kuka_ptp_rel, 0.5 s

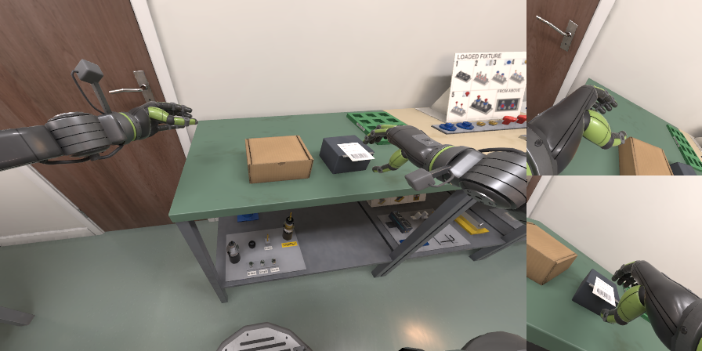R joints 136 103 -119 138 48 -48 48, 441 -348 973, 61 4 -79, 79 5 62, 60, tips 15 9 124, 21 85 125, 4 84 125, -13 85 122, -27 86 109. L joints 122 55 -118 109 -139 19 -32, 584 122 1042, 34 -89 -29, -94 -35 0, 51, tips 15 -14 124, 21 -80 125, 4 -80 125, -12 -80 121, -27 -82 109. Torso joints 256. Base. Head -8 41. Camera 103 -13 1233, 74 -10 -66, -14 -99 0

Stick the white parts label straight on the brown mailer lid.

R: PTP_REL {A1 -0.08, A2 0.71, A3 0.11, A4 0.20, A5 -0.30, A6 0.32, A7 -0.32}
R: GRIP(59.9)
L: PTP_REL {A1 0.02, A2 0.02, A3 0.03, A4 0.07, A5 -0.02, A6 0.07, A7 0.02}
L: GRIP(51.0)
